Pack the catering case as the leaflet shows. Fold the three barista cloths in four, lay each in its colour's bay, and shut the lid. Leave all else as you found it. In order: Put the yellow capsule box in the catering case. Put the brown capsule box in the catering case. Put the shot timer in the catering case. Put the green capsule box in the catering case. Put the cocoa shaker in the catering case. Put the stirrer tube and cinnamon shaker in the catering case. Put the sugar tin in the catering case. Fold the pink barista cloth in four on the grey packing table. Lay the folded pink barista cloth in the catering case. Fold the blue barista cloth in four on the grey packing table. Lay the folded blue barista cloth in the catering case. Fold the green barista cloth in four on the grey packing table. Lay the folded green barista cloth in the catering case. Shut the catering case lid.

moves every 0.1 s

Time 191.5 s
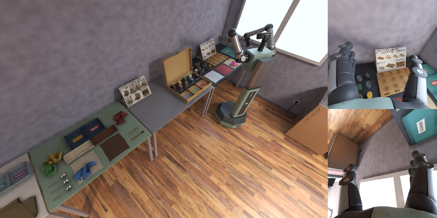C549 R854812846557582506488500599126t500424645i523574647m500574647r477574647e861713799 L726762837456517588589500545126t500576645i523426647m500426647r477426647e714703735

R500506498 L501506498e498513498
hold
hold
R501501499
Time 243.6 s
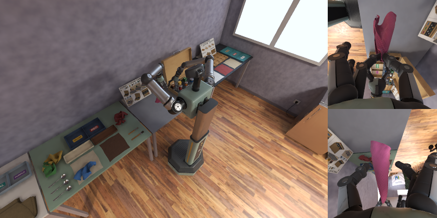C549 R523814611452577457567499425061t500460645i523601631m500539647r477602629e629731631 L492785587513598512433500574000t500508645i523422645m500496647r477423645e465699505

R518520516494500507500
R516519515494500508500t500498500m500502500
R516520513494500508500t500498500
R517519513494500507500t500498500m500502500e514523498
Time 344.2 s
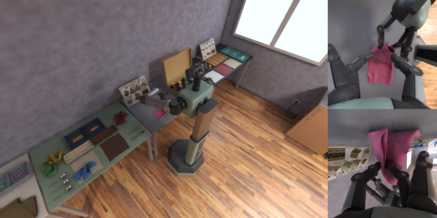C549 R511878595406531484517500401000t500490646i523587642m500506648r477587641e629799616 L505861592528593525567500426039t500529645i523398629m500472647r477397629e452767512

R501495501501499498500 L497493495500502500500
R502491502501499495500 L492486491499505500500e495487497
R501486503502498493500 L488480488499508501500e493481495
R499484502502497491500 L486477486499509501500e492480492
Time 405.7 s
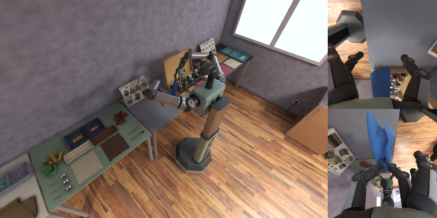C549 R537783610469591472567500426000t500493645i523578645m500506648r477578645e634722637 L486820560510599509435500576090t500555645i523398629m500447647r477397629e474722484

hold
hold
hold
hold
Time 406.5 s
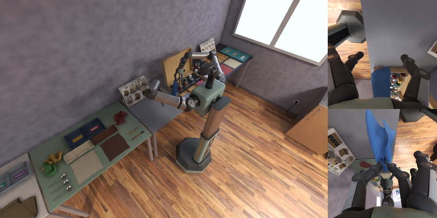C549 R537783610469591472567500426000t500493645i523578645m500506648r477578645e634722637 L486820560510599509435500576090t500555645i523398629m500447647r477397629e474722484

hold
hold
hold
hold
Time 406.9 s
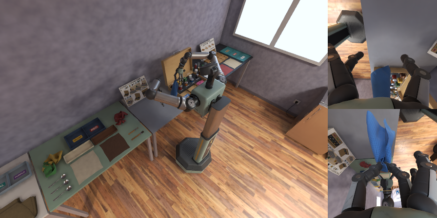C549 R537783610469591472567500426000t500493645i523578645m500506648r477578645e634722637 L486820560510599509435500576090t500555645i523398629m500447647r477397629e474722484

hold
hold
hold
hold
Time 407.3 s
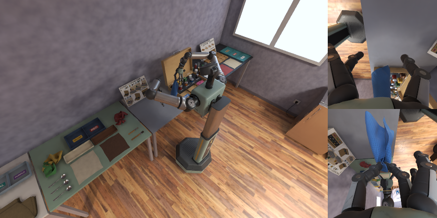C549 R537783610469591472567500426000t500493645i523578645m500506648r477578645e634722637 L486820560510599509435500576090t500555645i523398629m500447647r477397629e474722484

hold
hold
hold
hold
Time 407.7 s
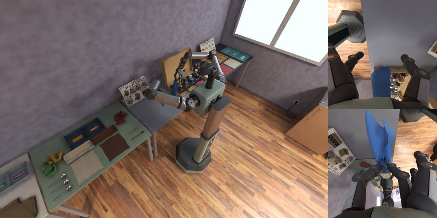C549 R537783610469591472567500426000t500493645i523578645m500506648r477578645e634722637 L486820560510599509435500576090t500555645i523398629m500447647r477397629e474722484

hold
hold
hold
hold
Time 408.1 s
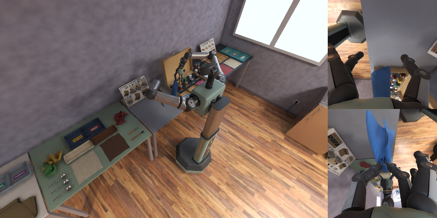C549 R537783610469591472567500426000t500493645i523578645m500506648r477578645e634722637 L486820560510599509435500576090t500555645i523398629m500447647r477397629e474722484

hold
hold
hold
hold
hold
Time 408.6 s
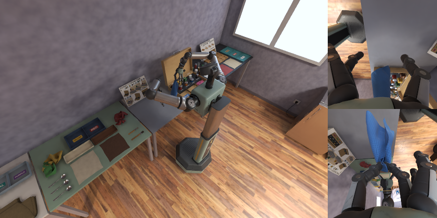C549 R537783610469591472567500426000t500493645i523578645m500506648r477578645e634722637 L486820560510599509435500576090t500555645i523398629m500447647r477397629e474722484

hold
hold
hold
hold
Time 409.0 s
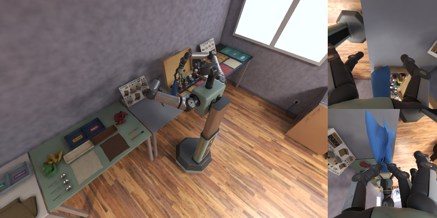C549 R537783610469591472567500426000t500493645i523578645m500506648r477578645e634722637 L486820560510599509435500576090t500555645i523398629m500447647r477397629e474722484

hold
hold
L503502500503498499500
L504505501505496497500
L506510502508494494500
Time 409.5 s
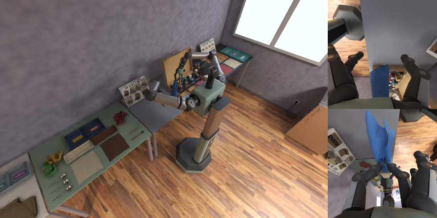C549 R537783610469591472567500426000t500493645i523578645m500506648r477578645e634722637 L487822561513598515432498573090t500555645i523398629m500447647r477397629e473724481

L508513503511493493500
L508515503512492493500
L508515503512492492500
L509515503513492492500
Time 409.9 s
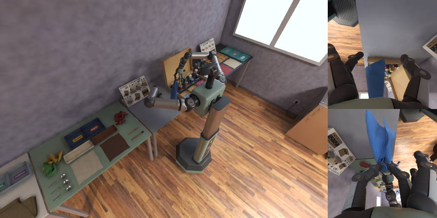C549 R537783609469591472567500426000t500493645i523578645m500506648r477578645e634722637 L491829563521592534423494564090t500555645i523398629m500447647r477397629e471733470

L509516503513492493500
L508515503512492493500
L508515503512492492500
L509515502513491492500
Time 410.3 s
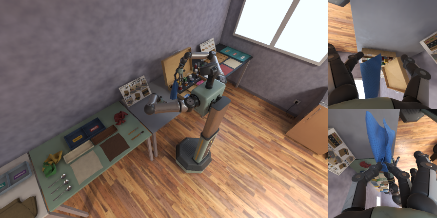C549 R537783610469591472567500426000t500493645i523578645m500506648r477578645e634722637 L494836565525581553415493552090t500555645i523398629m500447647r477397629e471743460

L510515502513491492500
L511516503512492492500
L511516503512492493500
L510516504512492493500
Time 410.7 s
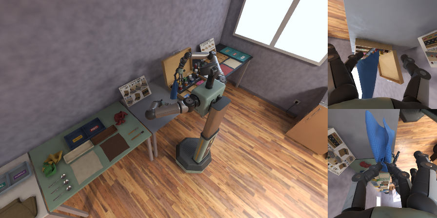C549 R537783609469591472567500426000t500493645i523578645m500506648r477578645e634722637 L498843567526567569408494539090t500555645i523398629m500447647r477397629e472753453

L510516504513492493500
L511517505513492492500
L511516505513492493500t500498500m500501500
L512514508513492494500t500495500m500503500r500501501
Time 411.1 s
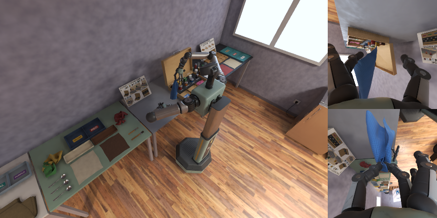C549 R537783609469591472567500426000t500493645i523578645m500506648r477578645e634722637 L502849570523550583404498527089t500554645i523398629m500447647r477397629e473762452

L513513510513492495500t500491500i500502502m500510500r500504503
L515512513514493497500t500497500i500500499m500502500r500500501
L517511515515493499500t500498500m500503500r500499499
L518510516516493499500m500503500
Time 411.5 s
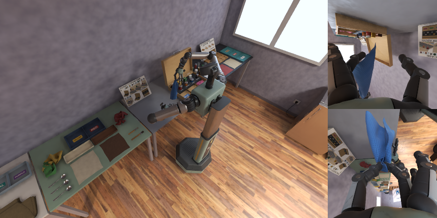C549 R537783610469591472567500426000t500493645i523578645m500506648r477578645e634722637 L508854577515531594401498516080t500549645i523401632m500452647r477398630e475776459

L518509516515493499500t500497500
L518510517515492499500m500505500
L517510517515492499500t500495500m500505500
L517510517515493499500t500493500i500496496m500505500
